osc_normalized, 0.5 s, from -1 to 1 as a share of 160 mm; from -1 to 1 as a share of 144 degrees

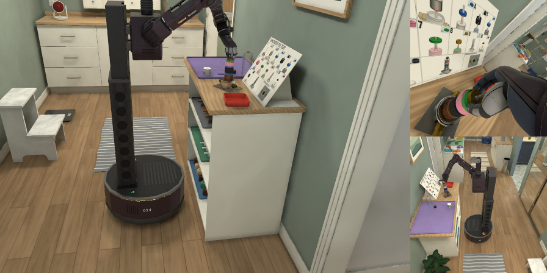R 488 -101 1033, 0 0 -100, 38 -92 0, 25, tips 13 20 105, 20 57 105, 5 59 105, -8 34 55, -18 33 50. Base. Camera -31 -1793 1463, 20 86 -46, 98 -21 5

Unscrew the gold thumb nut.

[-0.007, 0.006, -0.005, 0.003, 0.001, 0.255, 0.84, 0.017, 0.136, -0.083, -0.009, -0.087, -0.038, -0.005, -0.078, -0.040, 0.000, 0.000, -0.015, 0.005, 0.001, -0.013, 0.000, 0.000, 0.000]
